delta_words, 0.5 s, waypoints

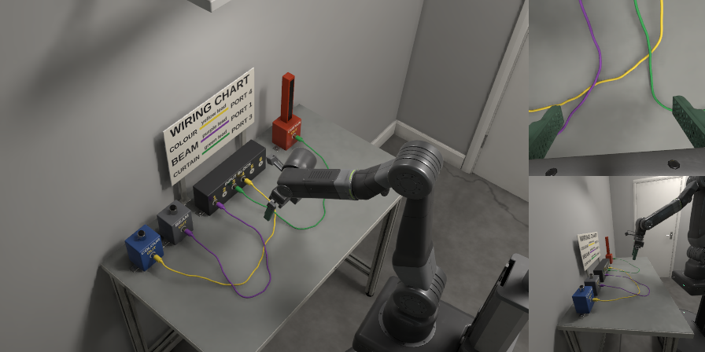R 63 1390 1133, -20 97 17, 65 0 76, 110. Camera 1571, 1 74 67, 100 -1 0

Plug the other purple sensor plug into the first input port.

R right 1 up 1 tipaway 0
